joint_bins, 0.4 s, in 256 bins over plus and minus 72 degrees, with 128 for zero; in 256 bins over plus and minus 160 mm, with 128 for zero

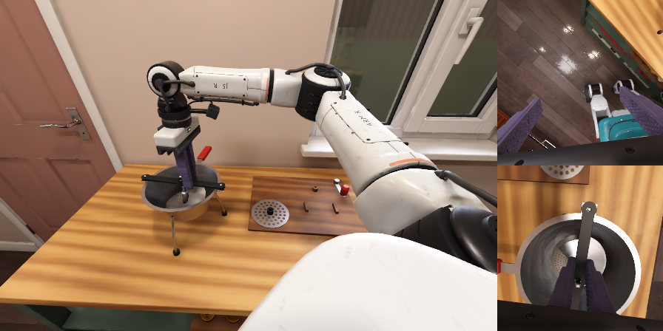R joints 108 45 -101 84 -78 93 7, 521 -281 182, 0 0 -100, -51 86 0, 17. L joints -24 147 61 79 140 -113 42, 378 226 468, 0 0 -100, 0 -100 0, 128. Torso joints 349. Base. Head -50 34. Camera 128 -67 517, 54 -63 -56, -76 -65 0

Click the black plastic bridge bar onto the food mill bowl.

128 128 128 128 128 128 128 91 128 128 128 128 128 128 128 255 128 128 128 128 128 128
